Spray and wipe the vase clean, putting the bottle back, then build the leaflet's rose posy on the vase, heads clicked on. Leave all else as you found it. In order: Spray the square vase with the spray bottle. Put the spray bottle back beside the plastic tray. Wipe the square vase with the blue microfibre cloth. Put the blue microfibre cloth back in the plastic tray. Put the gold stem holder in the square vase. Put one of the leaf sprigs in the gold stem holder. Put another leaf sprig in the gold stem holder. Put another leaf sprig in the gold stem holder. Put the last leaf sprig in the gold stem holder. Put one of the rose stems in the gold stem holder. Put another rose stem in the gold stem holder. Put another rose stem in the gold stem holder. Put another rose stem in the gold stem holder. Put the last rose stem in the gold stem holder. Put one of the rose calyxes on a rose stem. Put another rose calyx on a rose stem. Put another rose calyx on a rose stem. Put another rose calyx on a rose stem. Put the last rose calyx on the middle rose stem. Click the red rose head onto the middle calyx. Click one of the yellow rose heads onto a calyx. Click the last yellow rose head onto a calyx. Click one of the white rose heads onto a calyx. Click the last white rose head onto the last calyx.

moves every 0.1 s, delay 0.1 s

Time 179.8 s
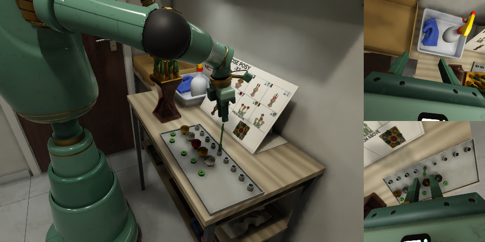C532 R538602423517598504524499403024e492521365 L470559576534593516542500409070e381518578

R501510500
R502521500
R502523500
R502518501
R502509500
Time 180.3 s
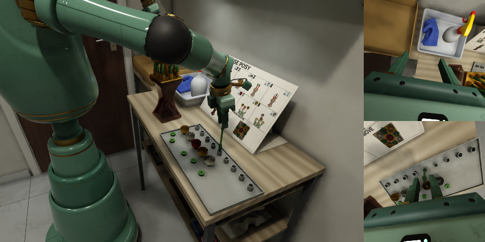C532 R539610424517598504524499403024e492524367 L470559576534593516542500409070e381518578

R500503500
hold
hold
R500499500
R500499500500500500476
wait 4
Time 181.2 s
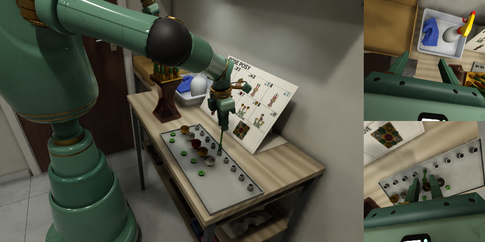C532 R539612424517598504525499403024e492525368 L470559576534593516542500409070e381518578

hold
hold
hold
R500492499
R499479500
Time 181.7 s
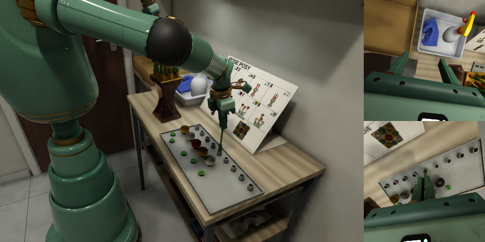C532 R539611424517598504525499403004e492525368 L470559576534593516542500409070e381518578

R497467503
R493463508
R488461516500500501500
R482458525
R478458530e506480509
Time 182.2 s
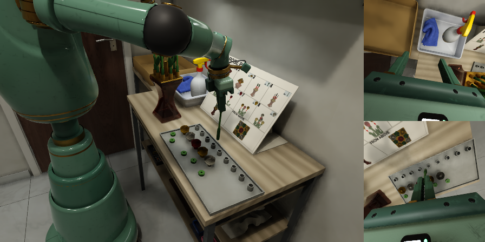C532 R535593428517598504524500403004e492519365 L470559576534593516542500409070e381518578

R476459532
R476459533
R475460533499499501500
R475461533
R474461533
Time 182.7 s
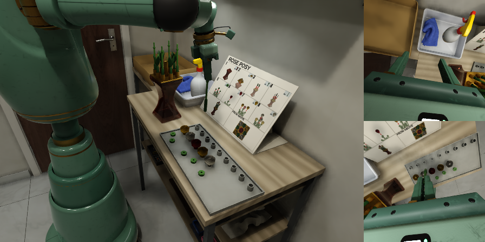C532 R523572445517598504525499403004e495510372 L470559576534593516542500409070e381518578

R474461532
R474461531500499500500
R473460530
R473459530
R473460529
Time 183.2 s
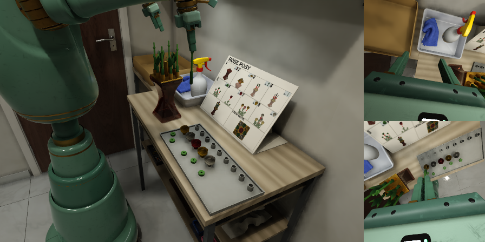C532 R509551462517598504526499403004e498497386 L470559576534593516542500409070e381518578

R473461530499499501500
R472464533
R472469537
R473477541
R474486546
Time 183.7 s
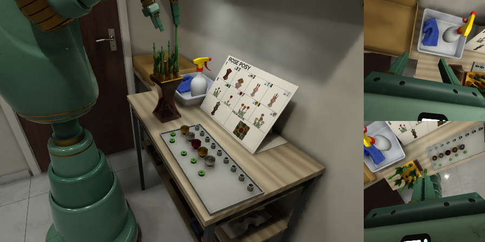C532 R494533479516599502527498404004e494481404 L470559576534593516542500409070e381518578

R477499545
R482511540
R488521529501499500500
R494527516e503519517
R498524506
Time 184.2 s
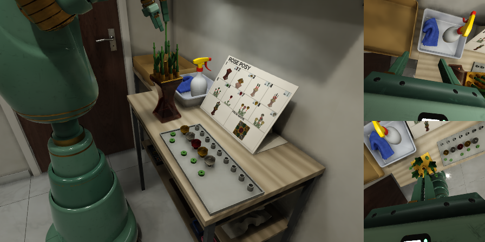C532 R484537499516599502527498404004e488479425 L470559576534593516542500409070e381518578

R500512501
hold
hold
hold
R500500499
R500500498
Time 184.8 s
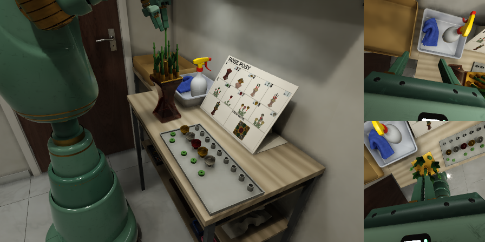C532 R484541500516599503527499404004e490483427 L470559576534593516542500409070e381518578

R500500498
hold
hold
R499504500
R498508501
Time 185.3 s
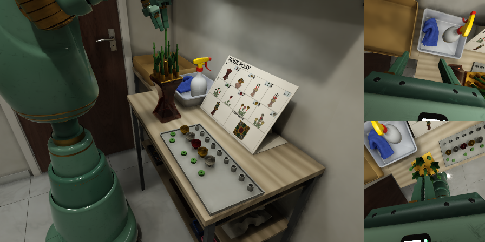C532 R484541500516599503527499404004e490483427 L470559576534593516542500409070e381518578

R498510501
R499509500
R500506500
hold
hold
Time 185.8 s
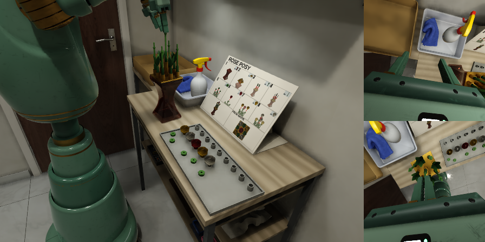C532 R484546500516599503527499404004e490486428 L470559576534593516542500409070e381518578

hold
hold
hold
R499499500
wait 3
R500508499
R499516499
R499514499
R500505500500500500514
